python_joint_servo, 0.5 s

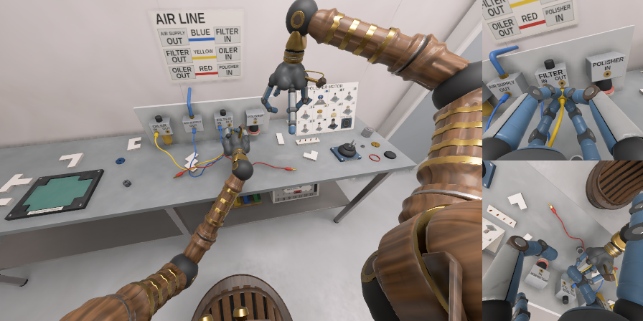R joints 53 105 -75 101 107 -101 -31, 660 -272 336, 1 0 -100, 13 99 0, 34, tips 0 -26 163, 146 0 157, -1 27 163, -139 0 164. L joints -16 19 -27 110 -46 -62 165, 780 -85 171, 99 1 -12, 7 -84 54, 11, tips 0 15 178, 15 0 179, 0 -16 178, -15 -1 179. Torso joints 305. Base. Camera 116 -17 670, 68 -11 -73, -17 -99 0
right.servo_j([0.923, 1.826, -1.305, 1.758, 1.868, -1.769, -0.540])
right.gripper.move(0.034)
right.move_thumb(0.000, -0.026, 0.163)
right.move_index(0.146, 0.000, 0.157)
right.move_middle(-0.001, 0.027, 0.163)
right.move_ring(-0.139, 0.000, 0.164)
left.servo_j([-0.278, 0.336, -0.464, 1.917, -0.800, -1.086, 2.883])
left.gripper.move(0.011)
left.move_thumb(0.000, 0.015, 0.178)
left.move_index(0.015, 0.000, 0.179)
left.move_middle(0.000, -0.016, 0.178)
left.move_ring(-0.015, -0.001, 0.179)
torso.move(0.305)
base.move(0.000, 0.000, 0.000)

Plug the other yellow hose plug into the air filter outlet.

right.servo_j([1.075, 1.804, -1.295, 1.792, 1.857, -1.772, -0.982])
right.move_thumb(0.000, -0.027, 0.163)
right.move_middle(-0.001, 0.028, 0.163)
right.move_ring(-0.143, 0.000, 0.160)
left.servo_j([-0.285, 0.351, -0.460, 1.818, -0.862, -1.057, 2.967])
left.gripper.move(0.000)
left.move_thumb(0.000, -0.012, 0.160)
left.move_index(-0.022, 0.000, 0.150)
left.move_middle(0.000, 0.020, 0.150)
left.move_ring(0.024, 0.001, 0.149)
